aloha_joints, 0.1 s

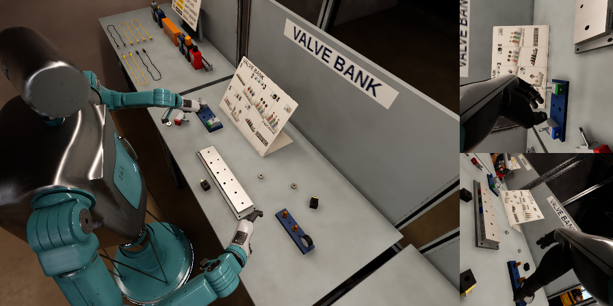R joints 5 39 1 111 76 -52 -56, 480 -260 173, 50 18 -84, 45 78 44, 96, tips 15 -12 123, 21 106 124, 4 106 125. L joints -6 42 -6 132 2 -79 5, 396 391 134, 12 57 -81, -98 21 0, 18, tips 15 -30 124, 24 -63 126, 6 -63 125. Torso joints 410. Base. Camera 328 -525 977, 16 59 -79, 97 -26 0
[-0.106, 0.741, -0.098, 2.301, 0.039, -1.386, 0.082, 0.19, 0.015, -0.030, 0.124, 0.024, -0.063, 0.126, 0.006, -0.063, 0.125, 0.095, 0.677, 0.015, 1.943, 1.325, -0.904, -0.972, 1.00, 0.015, -0.012, 0.123, 0.021, 0.106, 0.124, 0.004, 0.106, 0.125, 0.410, 0.000, 0.000, 0.000]

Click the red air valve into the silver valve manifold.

[-0.079, 0.670, -0.122, 2.272, -0.087, -1.494, 0.151, 0.28, 0.015, -0.024, 0.125, 0.024, -0.069, 0.126, 0.007, -0.069, 0.125, 0.095, 0.678, 0.015, 1.943, 1.325, -0.903, -0.973, 1.00, 0.015, -0.012, 0.123, 0.021, 0.106, 0.124, 0.004, 0.106, 0.125, 0.410, 0.000, 0.000, 0.000]
